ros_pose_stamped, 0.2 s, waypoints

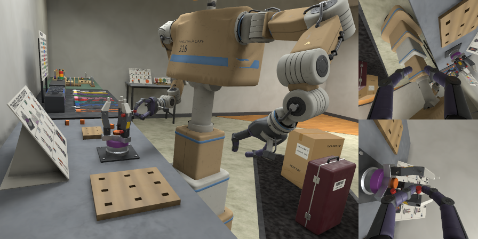R 291 -123 188, 95 31 -8, 6 7 100, 9, tips 0 -12 147, 0 14 147. L 265 429 188, -19 -67 -72, 74 -57 34, 25, tips 0 21 146, 0 -20 147. Base. Camera 822 789 422, -63 -73 -24, -77 64 8
right_pose: {position: {x: 0.2911, y: -0.1226, z: 0.1878}, orientation: {x: 0.417, y: 0.604, z: 0.539, w: 0.414}}
right_gripper: {position: 0.0093}
right_thumb: {thumb_x: 0.0000, thumb_y: -0.0122, thumb_z: 0.1465}
right_index: {index_x: 0.0000, index_y: 0.0137, index_z: 0.1468}
left_pose: {position: {x: 0.2655, y: 0.4287, z: 0.1880}, orientation: {x: 0.856, y: 0.355, z: -0.232, w: 0.296}}
left_gripper: {position: 0.0248}
left_thumb: {thumb_x: 0.0000, thumb_y: 0.0210, thumb_z: 0.1464}
left_index: {index_x: 0.0000, index_y: -0.0204, index_z: 0.1467}
base: {forward: 0.0000, left: 0.0000, turn_left: 0.000}

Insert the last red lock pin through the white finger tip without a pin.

right_pose: {position: {x: 0.2932, y: -0.1255, z: 0.1877}, orientation: {x: 0.417, y: 0.604, z: 0.539, w: 0.414}}
right_gripper: {position: 0.0000}
right_thumb: {thumb_x: 0.0000, thumb_y: -0.0059, thumb_z: 0.1443}
right_index: {index_x: 0.0000, index_y: 0.0050, index_z: 0.1436}
left_pose: {position: {x: 0.2656, y: 0.4286, z: 0.1879}, orientation: {x: 0.856, y: 0.355, z: -0.232, w: 0.295}}
left_index: {index_x: 0.0000, index_y: -0.0203, index_z: 0.1467}
